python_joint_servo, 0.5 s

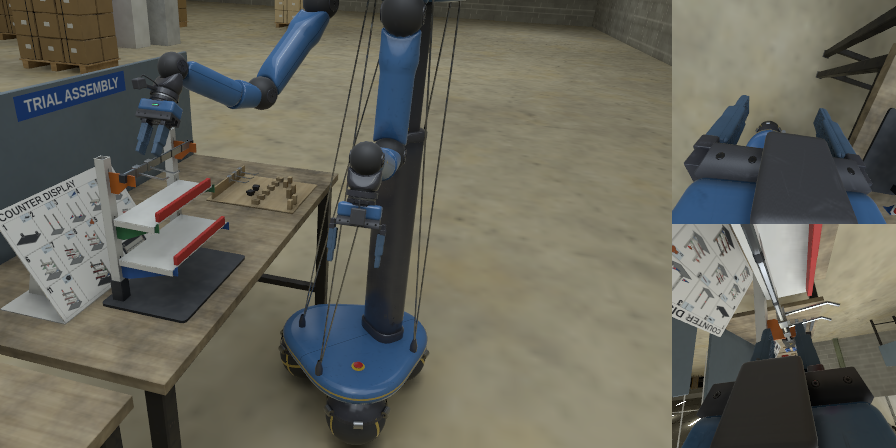R joints -21 40 75 15 -81 159, 707 78 1126, 44 43 -79, -69 72 1, 32. L joints 45 0 112 0 -92 6, 379 513 963, 24 25 -94, 77 -64 3, 94. Torso joints 787. Base. Camera 963 1387 1537, -47 -77 -42, -86 50 4
right.servo_j([-0.358, 0.704, 1.315, 0.254, -1.406, 2.773])
right.gripper.move(0.032)
left.servo_j([0.780, -0.004, 1.956, -0.008, -1.599, 0.099])
left.gripper.move(0.094)
torso.move(0.787)
base.move(0.000, 0.000, 0.000)

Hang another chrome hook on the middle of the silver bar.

right.servo_j([-0.263, 0.584, 1.694, 0.283, -1.668, 2.737])
